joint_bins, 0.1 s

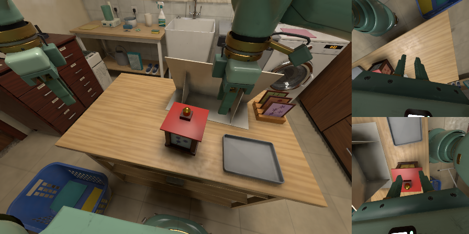R joints 117 24 -82 106 -115 123 131, 429 -64 266, 0 0 -100, -100 -1 0, 44. L joints 128 75 -88 125 164 -137 63, 371 333 275, 1 -1 -100, 67 74 0, 24. Torso joints 255. Base. Head 10 50. Camera 177 14 485, 63 11 -77, 17 -98 0

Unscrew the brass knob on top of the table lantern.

128 127 128 127 128 128 128 102 127 128 128 127 127 128 127 55 128 130 121 139 128 128
